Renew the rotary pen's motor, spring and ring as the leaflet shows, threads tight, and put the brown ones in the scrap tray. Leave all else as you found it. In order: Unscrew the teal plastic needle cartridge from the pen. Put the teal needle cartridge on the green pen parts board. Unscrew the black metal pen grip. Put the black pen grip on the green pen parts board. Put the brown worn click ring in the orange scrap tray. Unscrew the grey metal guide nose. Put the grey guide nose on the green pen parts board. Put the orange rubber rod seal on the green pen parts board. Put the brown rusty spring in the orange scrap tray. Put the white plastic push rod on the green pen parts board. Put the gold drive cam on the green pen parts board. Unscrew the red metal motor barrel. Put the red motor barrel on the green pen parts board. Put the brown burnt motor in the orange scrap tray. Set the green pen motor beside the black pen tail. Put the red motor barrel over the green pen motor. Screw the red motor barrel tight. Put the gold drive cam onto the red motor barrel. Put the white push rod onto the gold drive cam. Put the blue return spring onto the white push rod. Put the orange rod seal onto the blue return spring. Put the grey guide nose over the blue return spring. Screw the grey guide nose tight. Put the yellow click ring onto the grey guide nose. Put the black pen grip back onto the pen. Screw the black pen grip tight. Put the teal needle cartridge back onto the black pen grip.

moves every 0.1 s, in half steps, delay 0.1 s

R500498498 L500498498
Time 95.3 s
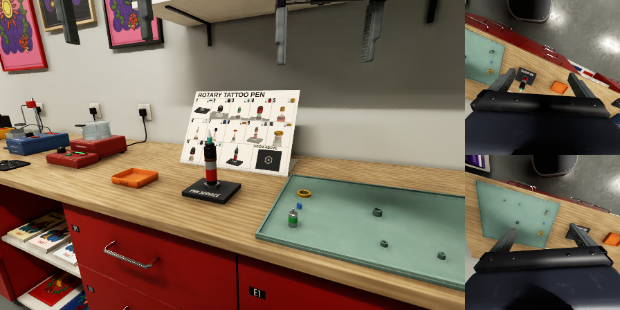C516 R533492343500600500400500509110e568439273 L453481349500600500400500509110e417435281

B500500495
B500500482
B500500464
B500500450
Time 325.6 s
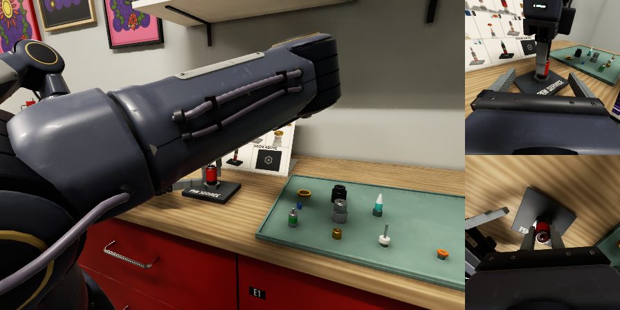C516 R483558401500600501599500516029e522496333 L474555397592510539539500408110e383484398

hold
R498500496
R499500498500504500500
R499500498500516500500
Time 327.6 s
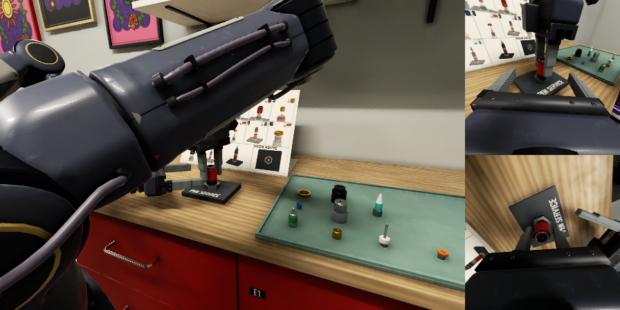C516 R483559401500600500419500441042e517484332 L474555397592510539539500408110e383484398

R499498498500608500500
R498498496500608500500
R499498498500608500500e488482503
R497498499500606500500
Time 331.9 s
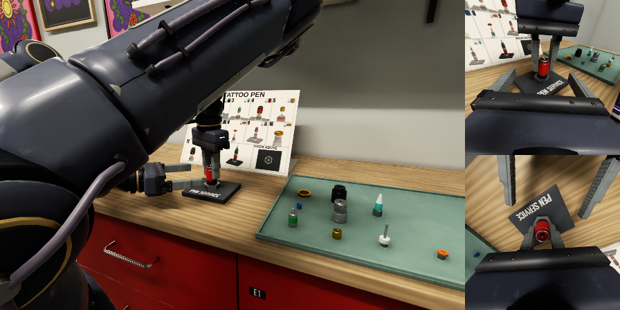C516 R484558401500600501426500568029e513476332 L474555398592510539539500408110e383484399

R495498493498410501500
R496498495498410501500
R496498495497410499500e510522504
R498498494498410501500
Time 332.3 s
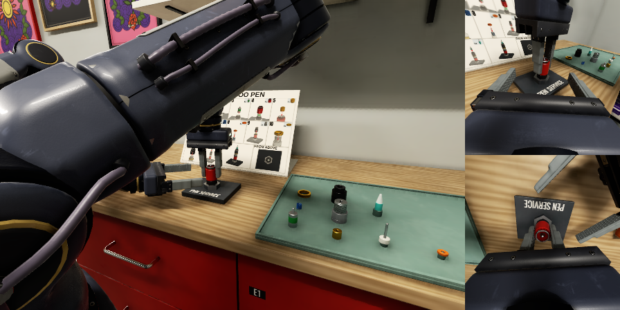C516 R483558402501600501400501507029e515480332 L474555397592510539539500408110e383484398

R498498494498412501500
R498498494498408501500e509524505
R498498494497410499500
R498498496497410499500
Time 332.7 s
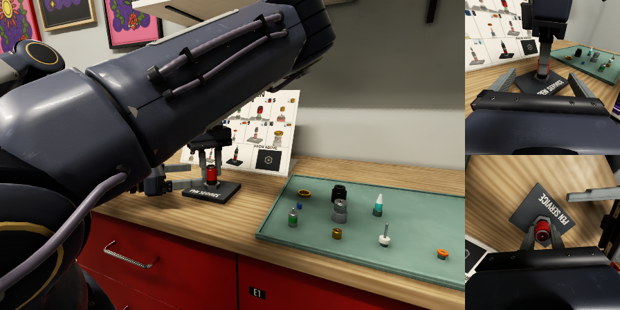C516 R483558401500600501416501445029e517484332 L474555398592510539539500408110e383484398

R498498496497410499500e507522506
R498500496498410501500
R498500496498410501500
R498498496498410501500e505520502
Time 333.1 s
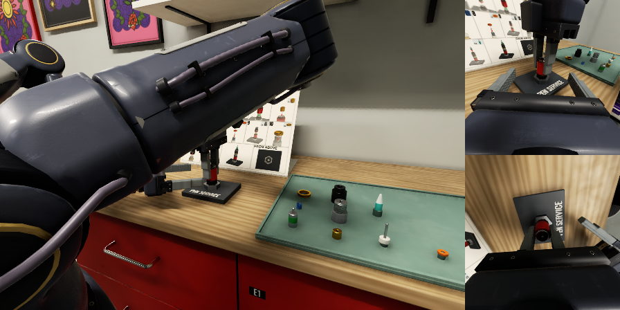C516 R483558401500600500468500405029e519487332 L474555397592510539539500408110e383484399

R498498496500410500500
R500498496500410500500
R498498496500410500500e506518504
R498498496499410498500
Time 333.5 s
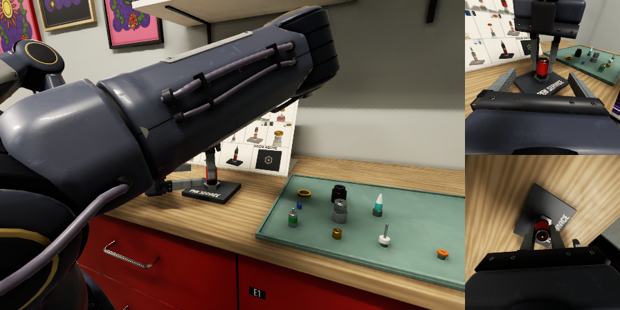C516 R483558401500600500533500406029e520490332 L474554397592510539539500408110e383484398

R498498496500410500500
R499498498500410500500e503520503
R499500498498410501500
R499500498500412500500
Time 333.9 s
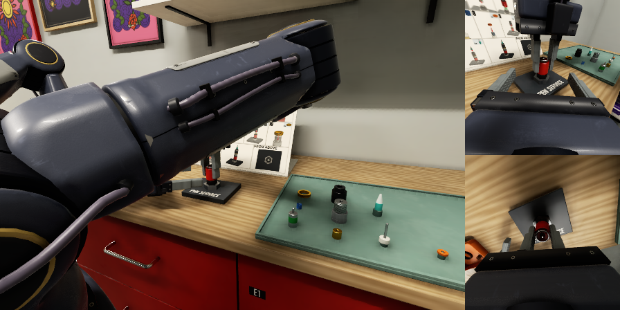C516 R483558401500600500584500446029e521493333 L474555397592510539539500408110e383484398

R499500498500410500500e503514503
R499500498500414500500
R499500498500430500500
R499500498500450500500e503512501
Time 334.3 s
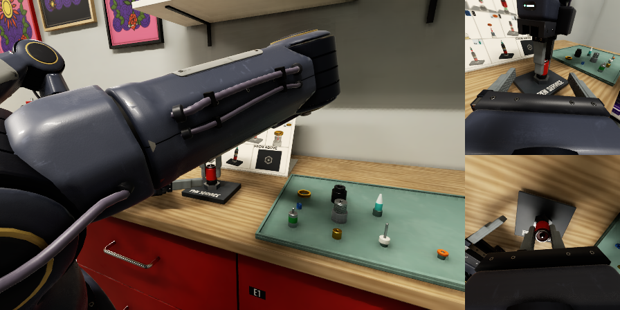C516 R483558401500600500600500503029e522495333 L474555397592510539539500408110e383484399

R499500498500472500500
R499500498500490500500
hold
hold
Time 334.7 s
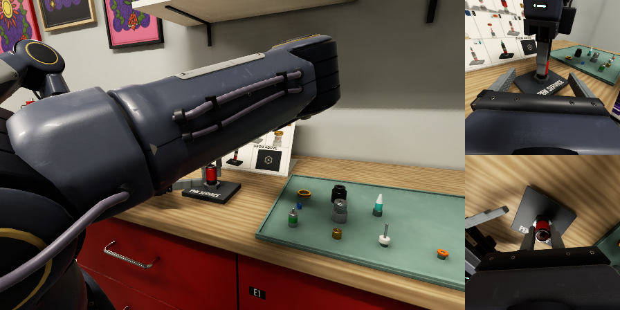C516 R483558401500600500599500516029e522496333 L474555397592510539539500408110e383484399

R499500498500500500515
R499500498500500500513
hold
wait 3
R497498499500504500500
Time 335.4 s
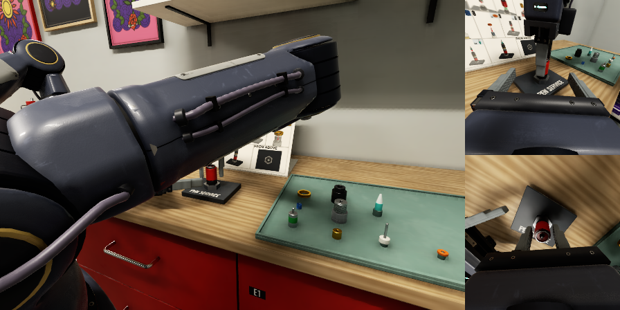C516 R483558401500600500599500516042e522496333 L474555397592510539539500408110e383484399

R497498499500516500500
R497498499500530500500
R499498498500544500500
R499498498500554500500e498498501
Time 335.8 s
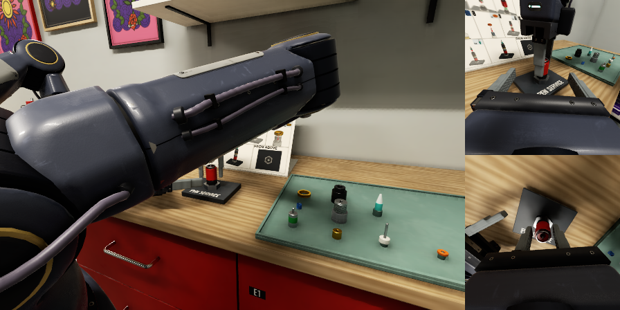C516 R483558401500600500600500496042e522495333 L474555397592510539539500408110e383484399

R499498498500576500500
R499500498500596500500e496490502
R499498498500608500500
R498500496500608500500e496488500
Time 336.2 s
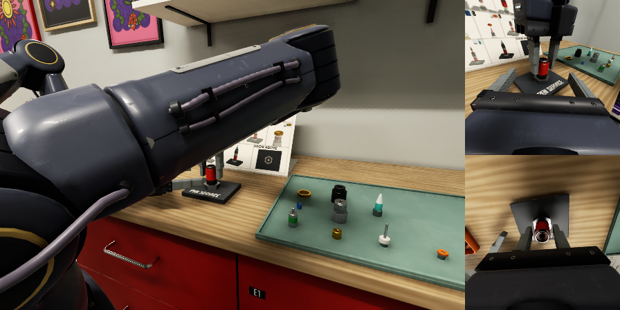C516 R483559401500600500576500435042e521493332 L474554397592510539539500408110e383484399

R497498499500608500500
R499498498499608498500e493488503
R499496498500608500500
R499498498500606500500
